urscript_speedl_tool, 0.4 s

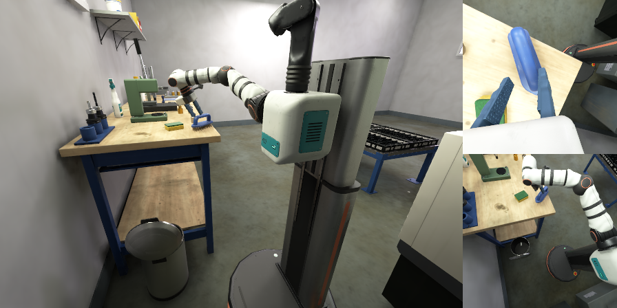R -176 201 1078, 44 88 17, 78 -29 -55, 55. Camera 1202, 0 39 92, 100 0 0

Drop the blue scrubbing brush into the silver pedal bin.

speedl(in_tool([-0.001, -0.014, 0.063, 0.00, -0.01, 0.00]), a=5)
rq_move(215)
